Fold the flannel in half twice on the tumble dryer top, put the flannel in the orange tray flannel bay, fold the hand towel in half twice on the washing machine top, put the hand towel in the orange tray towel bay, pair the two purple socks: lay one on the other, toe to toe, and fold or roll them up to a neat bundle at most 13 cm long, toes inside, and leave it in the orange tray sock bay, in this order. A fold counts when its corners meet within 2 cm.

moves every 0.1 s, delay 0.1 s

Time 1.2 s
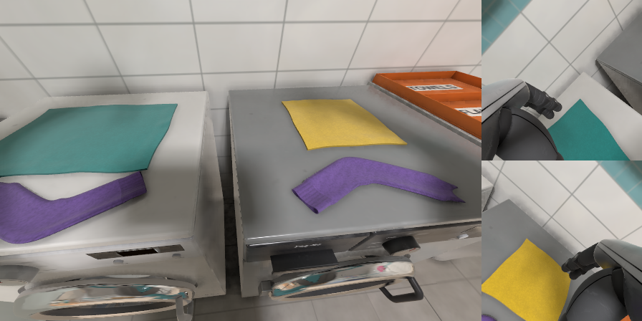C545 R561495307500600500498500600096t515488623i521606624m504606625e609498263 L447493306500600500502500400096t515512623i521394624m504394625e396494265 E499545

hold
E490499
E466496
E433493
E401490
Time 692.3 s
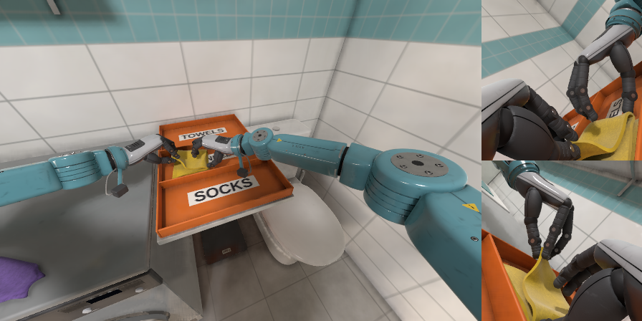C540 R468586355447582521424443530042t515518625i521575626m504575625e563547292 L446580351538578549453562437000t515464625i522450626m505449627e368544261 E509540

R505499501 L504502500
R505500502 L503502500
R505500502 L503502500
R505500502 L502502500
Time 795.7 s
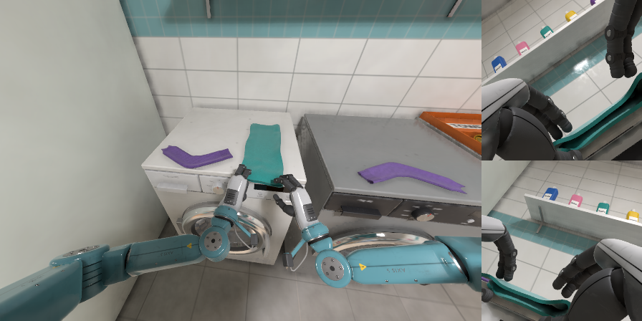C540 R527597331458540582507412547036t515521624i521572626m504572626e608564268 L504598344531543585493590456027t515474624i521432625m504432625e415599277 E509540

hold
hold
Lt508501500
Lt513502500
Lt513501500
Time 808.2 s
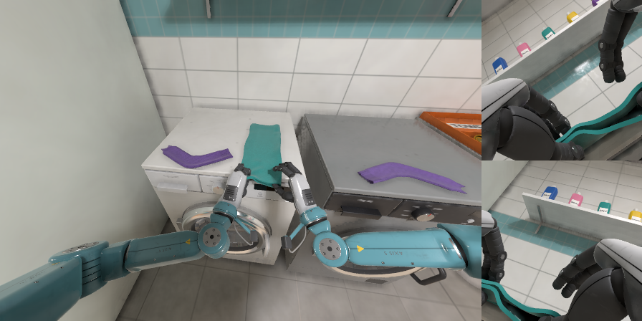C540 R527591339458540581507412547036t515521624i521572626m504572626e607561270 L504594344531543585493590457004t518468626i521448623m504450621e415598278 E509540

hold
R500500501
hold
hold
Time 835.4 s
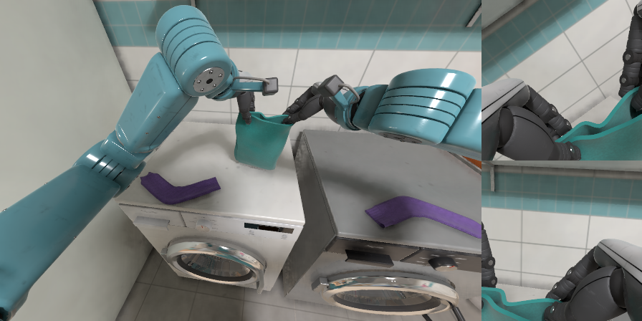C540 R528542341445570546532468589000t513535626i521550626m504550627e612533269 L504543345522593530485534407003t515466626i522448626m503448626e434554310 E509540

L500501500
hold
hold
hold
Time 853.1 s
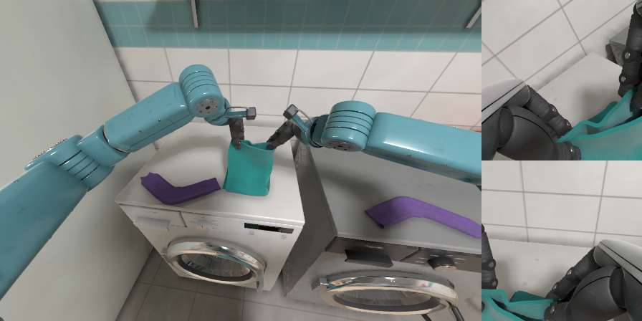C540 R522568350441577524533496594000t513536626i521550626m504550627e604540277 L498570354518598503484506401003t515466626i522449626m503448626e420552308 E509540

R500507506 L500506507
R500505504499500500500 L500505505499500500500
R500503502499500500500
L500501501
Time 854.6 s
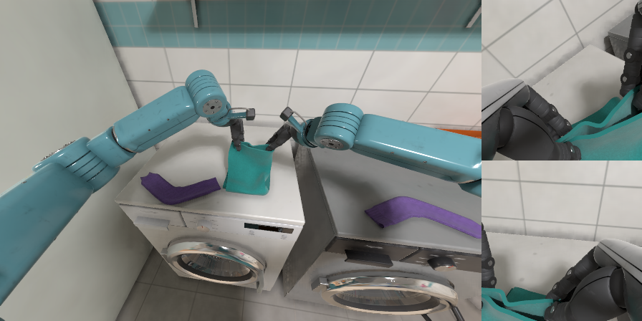C540 R522572355441578521534500594000t513536626i521550626m504550627e602541279 L498574359517598498484501401003t515466626i522449626m503448625e422553308 E509540

R501507508497500500500 L501506510498500501500
R501507508497500500500 L500507510497500501500
R502507508497501501500 L501506509497501500500
R501507509 L501506509497501500500
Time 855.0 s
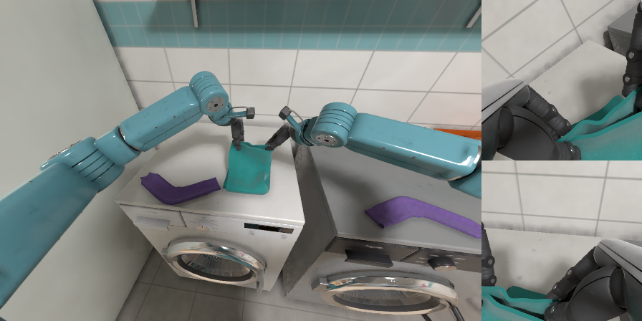C540 R522576358440578518535504594000t513536626i521550625m504550627e600542280 L498577363517598494483496402003t515466626i522449626m503448625e424553309 E509540

R500507509498501500500 L500507510
R500507509497501500500 L500507510498501501500
R501507508497501500500 L500508509497501501500
R501507508497501500500 L500507509497500500500
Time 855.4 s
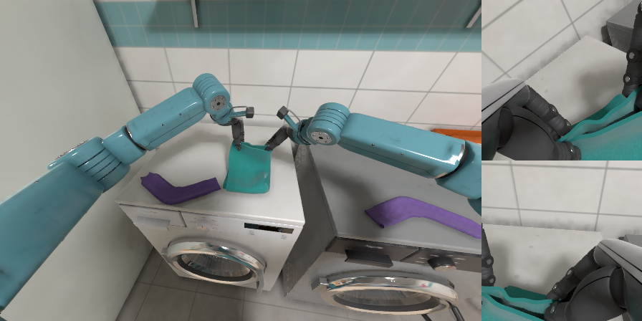C540 R522579362440579516536508593000t513536626i521550625m504550627e597543282 L498580367515598490482492402003t515466626i522449626m503448625e427553309 E509540

R501508508497501501500 L500508508497500500500
R500509507497501501500 L500508508497501500500e506496502
R500509507497500501500 L500508508497501501500
R501509507497500500500 L500508508497500501500
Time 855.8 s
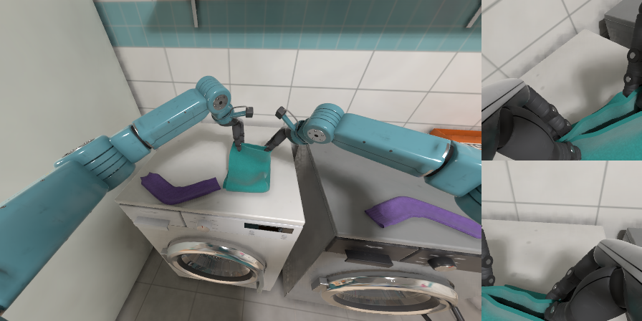C540 R522582365440579513536513592000t513536626i521550625m504550627e594545284 L498583370515598485481488403003t515466626i522449626m503448625e430552310 E509540

R501509507497501500500e493499504 L500508508497500501500
R500510507497501500500 L500508509497500500500
R500509508497500501500 L500509509497500500500
R500509507496500501500 L500510508497501501500
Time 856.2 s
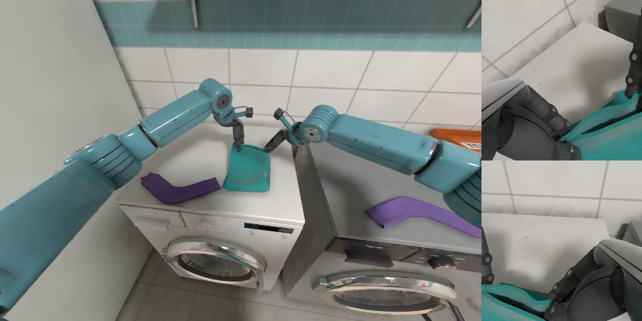C540 R523586368439579509537517591000t513536626i521550625m504550627e591545285 L498587374514597480481483403003t515466626i522449626m503448625e435552310 E509540

R501509507497501501500 L500510507497501501500
R501509507497501501500 L500509507497500501500
R500508506497500501500 L500508506497500501500
R500507505497500500500 L500507505497500500500
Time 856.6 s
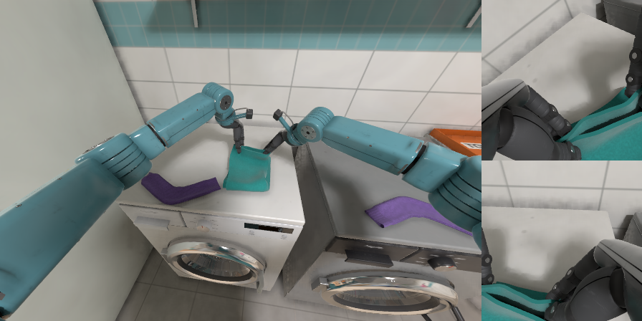C540 R523590371438578506537523590000t513536626i521550625m504550627e588547287 L498591376512596475481478404003t515466626i522449626m503448625e440551310 E509540

R500506503 L500505504498500500500
R500504502499501500500 L500504503
R501502502 L500502501
hold
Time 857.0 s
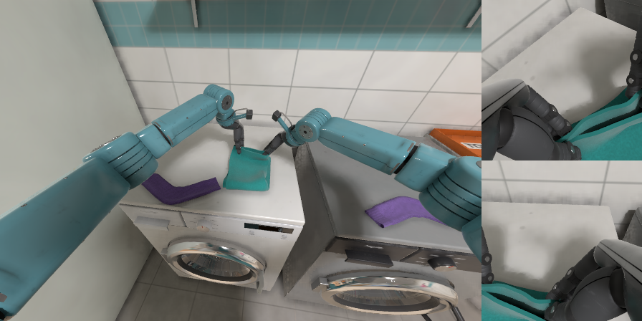C540 R523592372438578505538524589000t513536626i521550625m504550627e586548287 L498592377513596474481476405003t515466626i522449626m503448625e442551310 E509540

R500500500
L500500500499501500500
hold
hold
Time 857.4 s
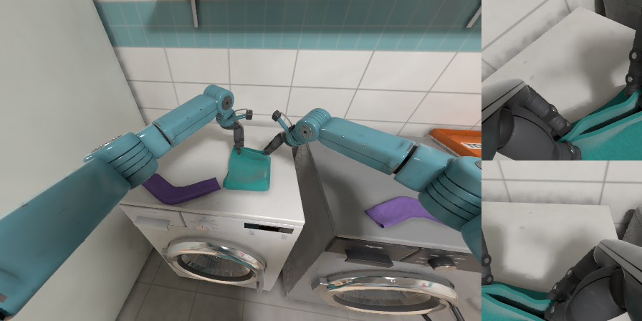C540 R523592372438578505538524589000t513536626i521550625m504550627e586548287 L498592377512595473480475405003t515466626i522449626m503448625e442551310 E509540

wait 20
R500501500 L500501501
R501502501 L501502501
R502503502 L502502502
R503503502 L503503504
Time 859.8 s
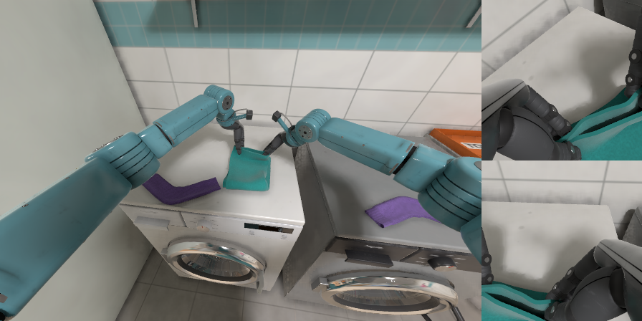C540 R523592372438579505538524589000t513536626i521550625m504550627e586548287 L498593378512595473480475405003t515466626i522449626m503448625e443551310 E509540

R502503501499499500500 L503503505
R502503501 L503504504
R502504501 L502503504
R502504502 L503503504
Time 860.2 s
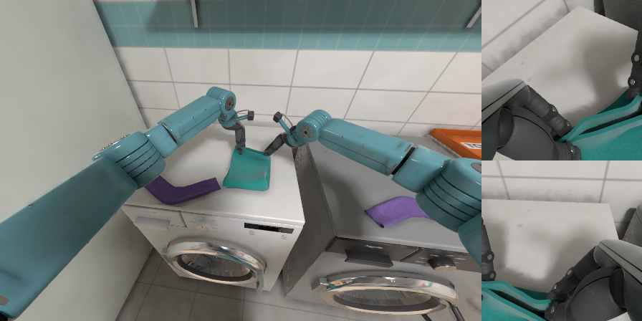C540 R524594373438579503537525589000t513536626i521550625m504550627e585549288 L499595380512595473480475405003t515466626i522449626m503448625e447550310 E509540

L503502503
R501501501 L501502502501499500500
R500501500
hold
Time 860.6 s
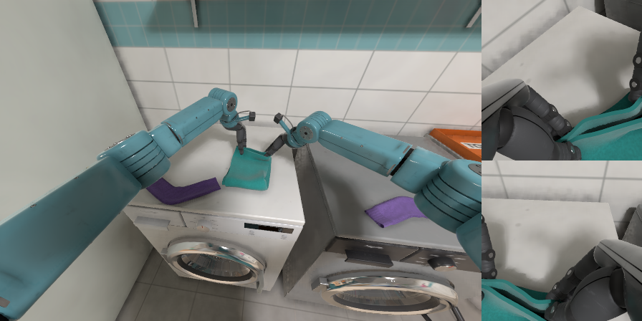C540 R525595373438579503537525589000t513536626i521550625m504550627e585550288 L500595381512596473480476405003t515466626i522449626m503448625e449550310 E509540

hold
hold
R500499500t504516495i499492497m501495497
R500498501t503508497i500502500m500503498
Rt503498499i500510500m500513500
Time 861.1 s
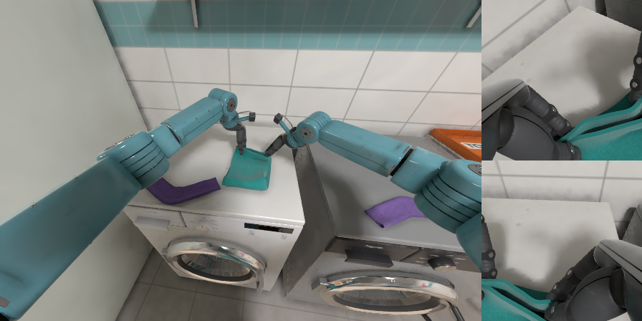C540 R524594373438579504537525589000t513535625i521550626m504551627e585549288 L500595381512596474480476405003t515466626i522449626m503448625e449550310 E509540

R500498501t502495499i500513500m500513500
Rt502493499i500515499m501512499
R501498501i500509499m500505499
Rt500498500i500503500m500501499
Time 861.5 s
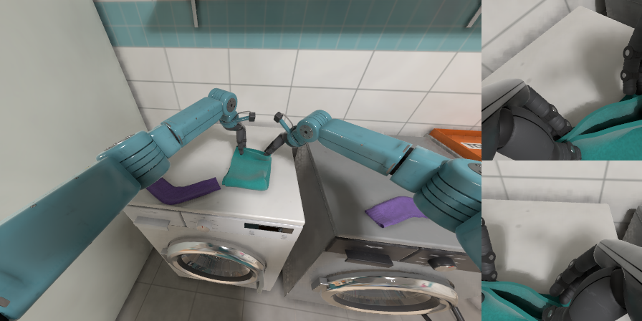C540 R525594374438579503537525589019t515530624i521565625m504565625e585549288 L500595381512596473480476405003t515466626i522449626m503448625e449550310 E509540

R500499500i500499500 L501500500
hold
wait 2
R501500500
R501499501
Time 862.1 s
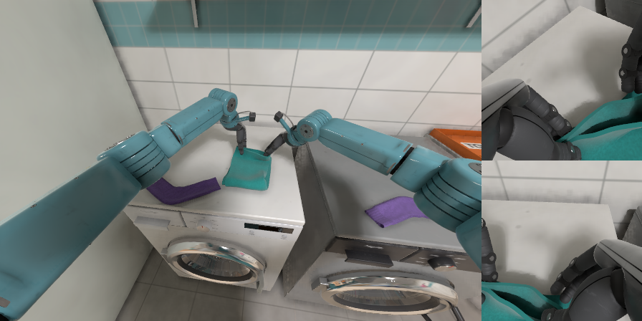C540 R525593374438579504537525589019t515530624i521564625m504564625e585549288 L500595381513596473480476405003t515466626i522449626m503448625e449550310 E509540

R502497502
R503496503
R504495503
R504494503
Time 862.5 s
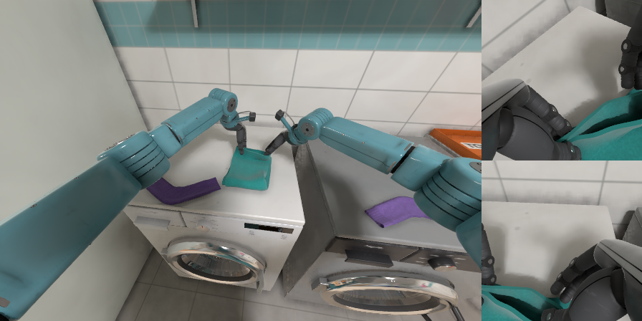C540 R526592375438579503537525589019t515530624i521564625m504564625e585548288 L500595381513596474480476405003t515466626i522449626m503448625e449550310 E509540

R504494503
R504494502
R504493502
R504492502
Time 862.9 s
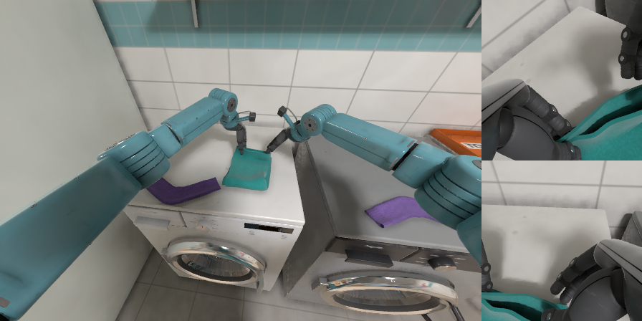C540 R527590376438579503537525589019t515530624i521564625m504564625e585547288 L500595381513596473480476405003t515466626i522449626m503448625e449550310 E509540

R504493502
R504493502
R504493502
R504493501
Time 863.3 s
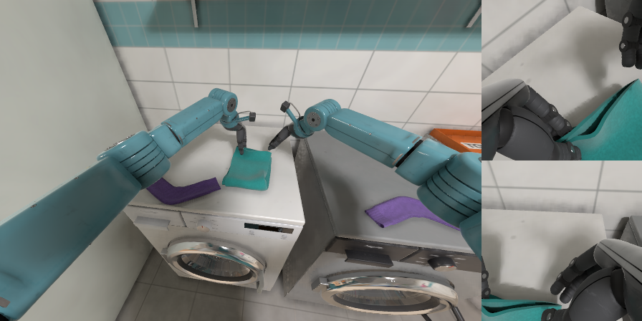C540 R529586376438579504537525589019t515530624i521564625m504564625e585546288 L500595381513596473480476405003t515466626i522449626m503448625e449550310 E509540

R503494501
R503494501
R502496501
R502497501
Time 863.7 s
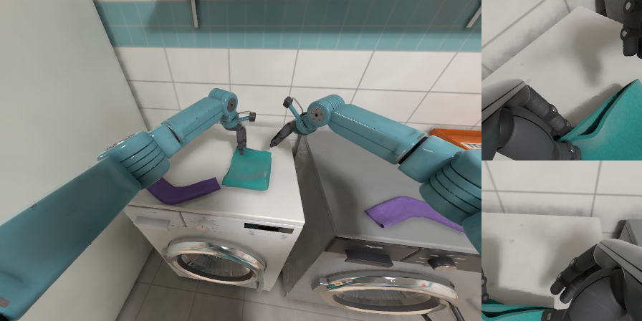C540 R530584377438579503537525589019t515530624i521564625m504564625e585545288 L500595381513596473480476405003t515466626i522449626m503448625e449550310 E509540

hold
hold
hold
L500499501t502478492i498510495m501506497
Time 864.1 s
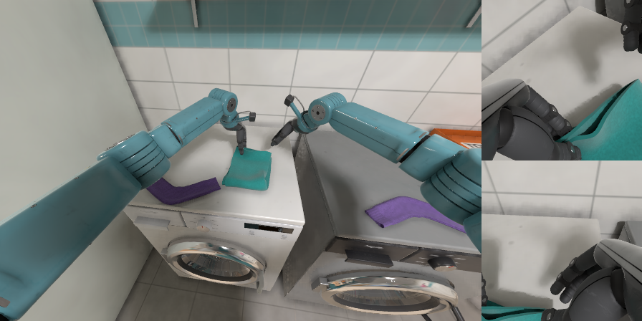C540 R531583377438579504537525589019t515530624i521564625m504564625e585545288 L500595381513596473480476405003t515466626i522449626m503448625e449550310 E509540

L500498502501501500500t501490496i499500499m501497499
L500498502502501500500t500503498i500485501m501488500
L500498501502500500500t500508499i500486500m501487500
L500499501502500500500t500510499i500485499m501486500
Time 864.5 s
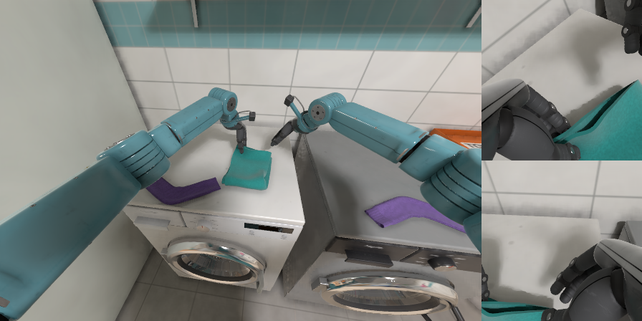C540 R531583377438579503537525589019t515530624i521564625m504564625e585545288 L500595381512596475480478405014t515468624i521439626m504439625e448550310 E509540

L500499501502500500500t500507500i500493499m500493500
Li500497500m500497500
Lt501500500i500501500
L500500501m500501500
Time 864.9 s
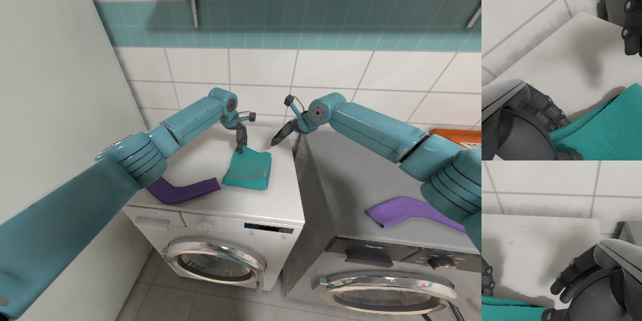C540 R531583377438579503537525589019t515530624i521564625m504564625e585545288 L500594382512597477480480404028t515474624i521432625m504432625e447550310 E509540

Li500501500
hold
hold
L500499501502500499500
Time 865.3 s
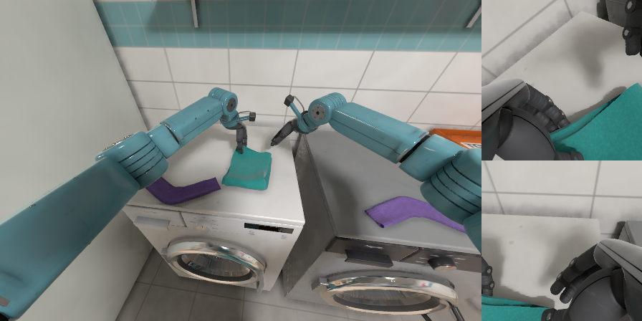C540 R531583377438579503537525589019t515530624i521564625m504564625e585545288 L500594382512597477480480404026t515474624i521433625m504433625e448550310 E509540

L500499502503500499500
L500499503504500499500
L502498503505500499500
L501496504506500499500
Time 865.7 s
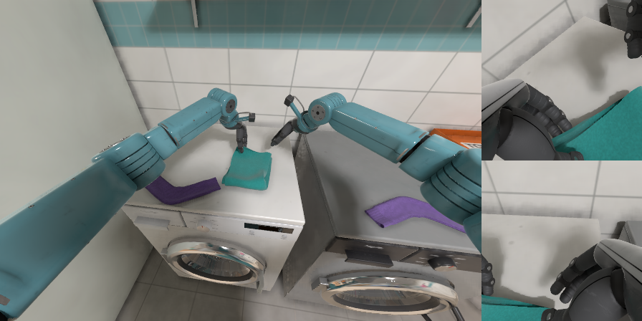C540 R531583377438579503537525589019t515530624i521564625m504564625e585545288 L501594383514598483479486403026t515474624i521433625m504433625e445552310 E509540

L500494505507500498500
L500493503507500498500
L500492502506500499500
L500492501505500499500
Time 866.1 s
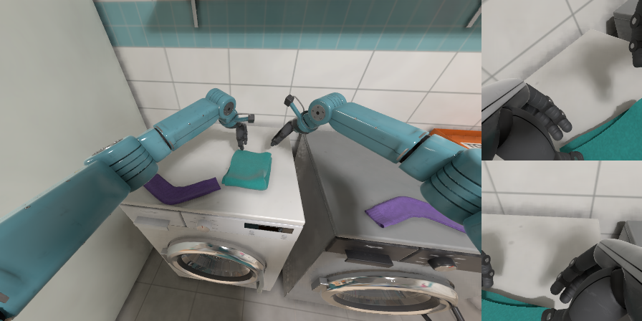C540 R531583377438579503537525589019t515530624i521564625m504564625e585545288 L501591385516598492479496402026t515474624i521433625m504433625e441553310 E509540

L499492501504500499500
L499492500503500499500
L499491501503500499500
L499491501503500499500
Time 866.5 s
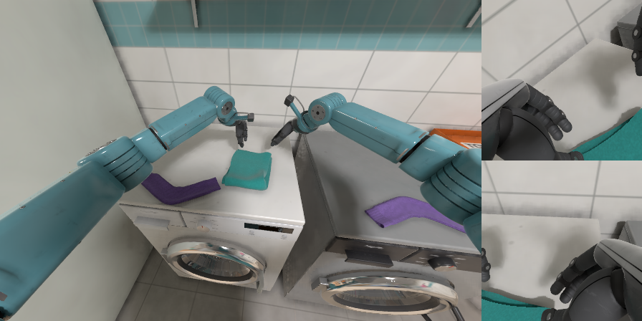C540 R531583377438579503537525589019t515530624i521564625m504564625e585545288 L501587385517598498479501402026t515474624i521433625m504433625e438553310 E509540

L499492501503500499500
L499492500
L498492500502500500500
L499492501502500500500
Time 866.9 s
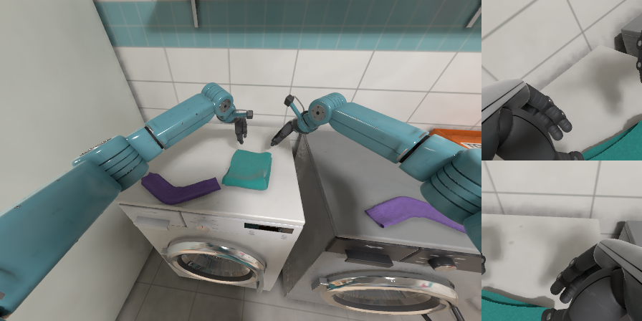C540 R531583377438579503537525589019t515530624i521564625m504564625e585545288 L500584386518598501479505402026t515474624i521433625m504433625e436552310 E509540

L499494501502500500500
L499495501
L499497500501500500500
L500498500
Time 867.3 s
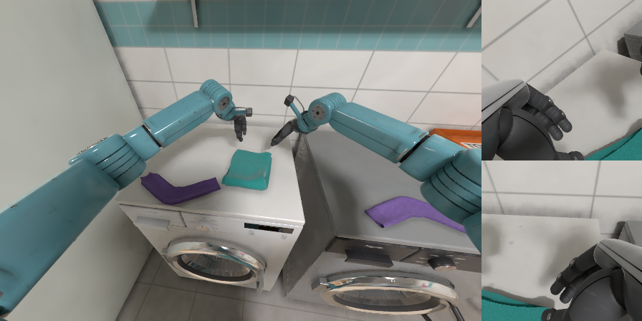C540 R531583377438579503537525589019t515530624i521564625m504564625e585545288 L500581386518598503479507402026t515474624i521433625m504433625e435552310 E509540

hold
hold
R500499499500499499500t500494500i500506500m500506500 L496498498t500507500i500493500m500493500e492497500
R499498499501498497500t500488500i500511500m500511500e499494500 L491495497501501499500t500510500i500490500m500490500
R498496498501496495500t500483500i500516500m500516500 L485492496502501499500
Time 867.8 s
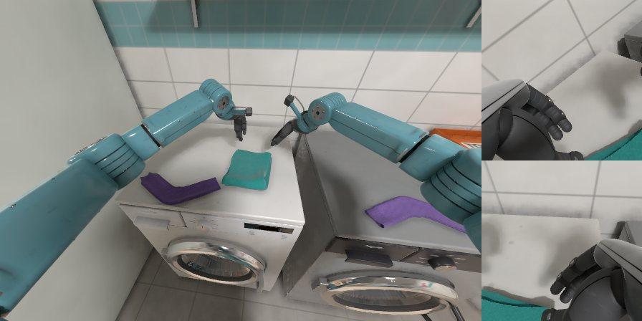C540 R531583377439579503536525590024t515528624i521567625m504567625e585544288 L499580386518598504479508403032t515477624i521430625m504430625e432551310 E509540

R497495497501494494500t500482500i500518500m500518500 L481490494503502499500i500495500m500495500
R496497496501493493500t500481500i500518500m500518500 L477489491504502499500
R494497496501492492500t500481500i500518500m500518500 L474488489504502499500
R492497495501491491500t501484500i500516500m500518500 L473488487504502498500
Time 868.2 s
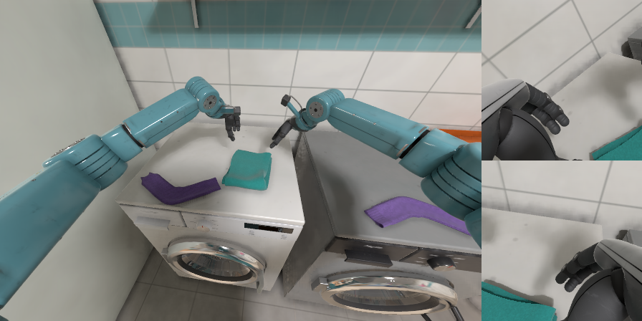C540 R530582376447585500530520593067t515506625i521588625m504588625e583542289 L490577383520598509477513404046t515484624i521423625m504423625e420552308 E509540

R492498494502491490500t500485498i500512500m500516500 L473490486504503498500
R491498493502490490500i500507499m500510500 L474493484504503499500
R491499492502489490500i500504499 L475496483504504499500
R489501491503487490500i500503499 L476498482505504498500
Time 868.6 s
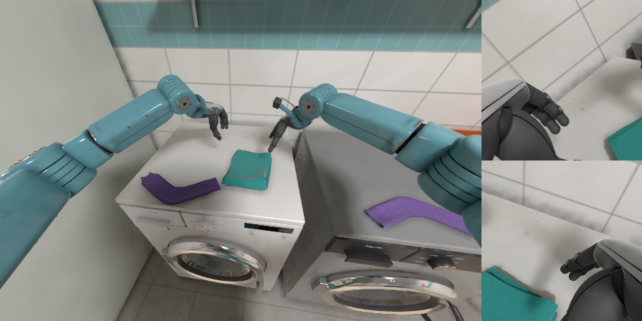C540 R527581373460591495519514597096t515489623i521602625m504606625e581539290 L479573377522596514473520406046t515484624i521423625m504422625e406554302 E509540

R486504490504485491500 L478499480505505498500
R484505489505485491500 L480500478504505498500
R484506489505485491500 L480500477504505498500
R483507489505485491500 L480501477504506498500
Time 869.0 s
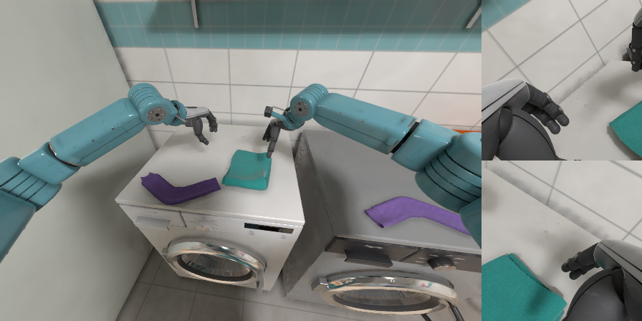C540 R521583368474596494500506600096t515488623i521606624m504606626e580539290 L470572368526594520468528410046t515484624i521423625m504422625e392556293 E509540

R483508490504485491500e495497502 L482500477504506498500
R486509491504485490500 L485501478504505498500e475496476
R489508493504485491500 L487501479505505498500
R491510495504487493500 L487501477505505498500
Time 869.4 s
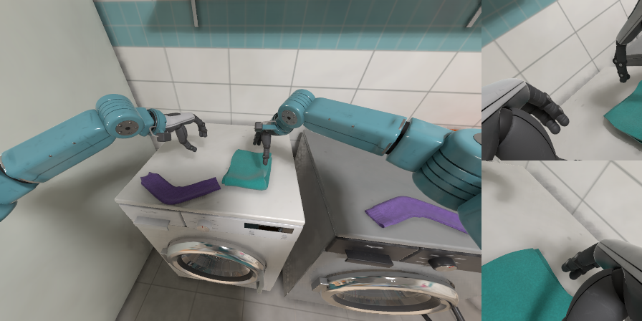C540 R516586364489599497478501597096t515488623i521606624m504606626e578538290 L463572359531592524462535415046t515484624i521423625m504422625e381555282 E509540

R493514496503490494500 L487502475505505498500
R494516498502492496500 L488503476505505497500
R495517499501493497500 L491504478504505497500
R497515499501495497500 L494504483504505498500
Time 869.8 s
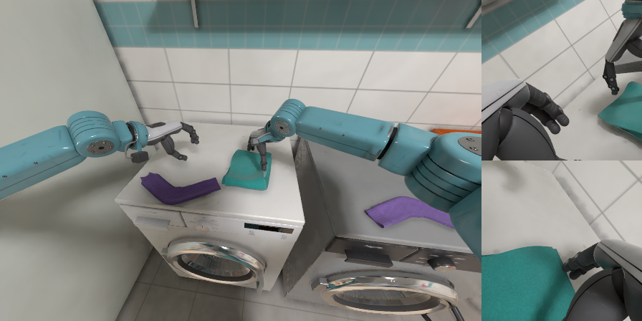C540 R513593363497600500464499593096t515488623i521606624m504606626e576541291 L458573349536589529457543421046t515484624i521423625m504422625e373552270 E509540

R498512500501496498500 L497503488503504498500
hold
R500502500
L500500500
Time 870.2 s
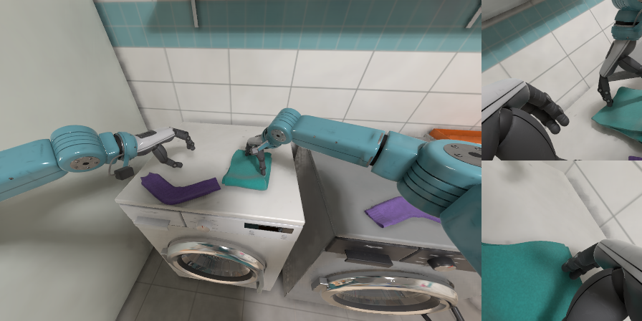C540 R512597363500600501459499591096t515488623i521606624m504606626e575543291 L457574345539587530455547424046t515484624i521423625m504422625e370551267 E509540

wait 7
R500501500
R500502500
R500503500
R500503500
